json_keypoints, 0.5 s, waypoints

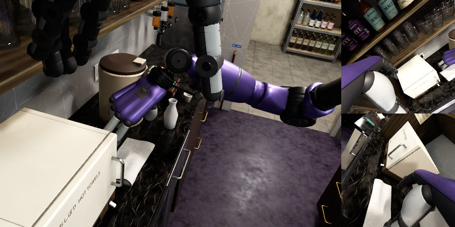R 743 -455 1017, 24 -9 -97, 44 90 3, 133, tips 26 3 219, 41 163 220, 11 162 219, -17 70 112, -37 69 101. L 561 -38 1508, 0 0 -100, -100 0 0, 168, tips 26 18 216, 37 -182 218, 7 -183 219, -22 -184 213, -49 -181 180. Camera 442 299 1671, 17 -82 -54, -95 -28 12
{"right": {"points": [713.6, -444.6, 1133.1, 709.2, -524.2, 1015.1, 776.8, -386.8, 1019.4], "thumb": [26.3, 3.3, 218.7], "index": [41.3, 163.5, 220.4], "middle": [11.2, 161.9, 219.4], "ring": [-16.9, 70.5, 112.3], "little": [-37.0, 69.0, 101.1]}, "left": {"points": [560.8, -38.5, 1627.6, 466.7, -38.3, 1507.6, 654.7, -38.3, 1507.5], "thumb": [26.2, 18.5, 216.2], "index": [36.9, -182.4, 218.3], "middle": [7.0, -182.9, 219.3], "ring": [-21.9, -184.0, 212.7], "little": [-49.1, -180.8, 180.0]}}

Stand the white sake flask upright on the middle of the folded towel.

{"right": {"points": [717.1, -446.6, 1147.0, 690.1, -524.1, 1028.7, 780.0, -392.5, 1029.3], "thumb": [26.3, -1.2, 218.2], "index": [41.3, 164.4, 219.8], "middle": [11.1, 164.8, 219.3], "ring": [-17.0, 70.3, 115.6], "little": [-37.3, 68.6, 104.3]}, "left": {"points": [561.7, -37.2, 1627.5, 467.7, -37.1, 1507.5, 655.7, -37.1, 1507.5]}}
